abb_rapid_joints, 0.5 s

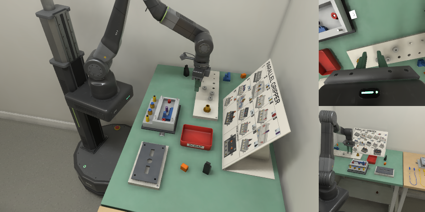R joints -21 35 83 0 61 16, 551 120 99, 0 0 -100, -9 100 0, 30. Torso joints 430. Base. Camera 773 -735 774, -33 65 -68, 89 45 -1
MoveAbsJ [-21.2,35.4,83.2,0.0,61.4,16.0], vmax, fine, tool0;
g_MoveTo 29.9;
Set_torso [430.0];
Set_base [0.0,0.0,0.0];

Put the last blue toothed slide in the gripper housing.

MoveAbsJ [-28.6,41.7,72.8,-0.3,65.5,-15.5], vmax, fine, tool0;
